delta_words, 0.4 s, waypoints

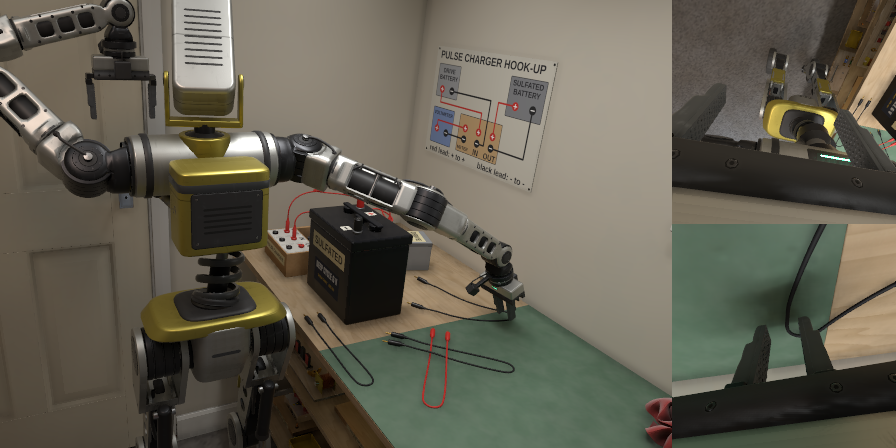R 516 720 1318, 35 91 22, -53 0 85, 30. L -452 237 1224, 0 100 0, 89 0 45, 110. Base. Camera 754, 3 35 93, 100 -7 0

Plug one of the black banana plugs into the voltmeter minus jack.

R left 12 up 54 near 3 tipnear 1 ccw 8 B500500500
